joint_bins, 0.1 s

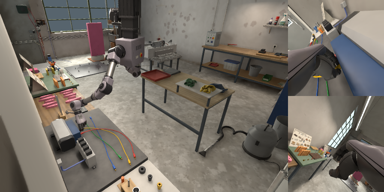R joints 0 1 128 0 -50 0, 539 -274 385, 66 -1 -75, 75 1 66, 37, tips 15 21 125, 23 73 125, 5 73 125, -11 40 66, -27 38 59. L joints -21 46 74 27 -88 149, 141 679 57, 2 5 -100, 90 -44 0, 7, tips 15 -35 124, 22 -59 125, 5 -56 125, -12 -43 56, -28 -40 51. Torso joints 638. Base. Camera -830 1404 989, 38 -79 -48, -90 -44 1

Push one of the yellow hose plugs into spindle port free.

128 128 128 128 128 128 100 128 128 128 128 128 128 128 128 128 128 128 128 128 128 128 130 129 126 128 128 126 0 128 130 130 128 128 128 128 126 130 128 128 129 128 128 128 128 128 128 128
